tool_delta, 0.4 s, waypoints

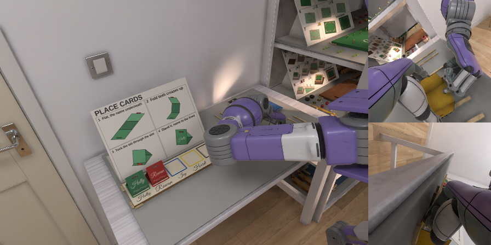R 349 711 785, -63 36 69, -72 8 -69, 0, tips 22 44 81, 18 42 122, 6 44 74, -10 40 66. L 319 665 796, 4 100 3, -84 5 -55, 96, tips 15 10 124, 21 -102 125, 4 -102 125, -12 -103 122. Base. Camera 1531, -5 58 81, 100 9 0

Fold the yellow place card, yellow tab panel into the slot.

R503499501500501500500t500500500i500501500m500500501r500500500 L499483504490500500500t500499500i500500500m500500500r500500500 B500500500
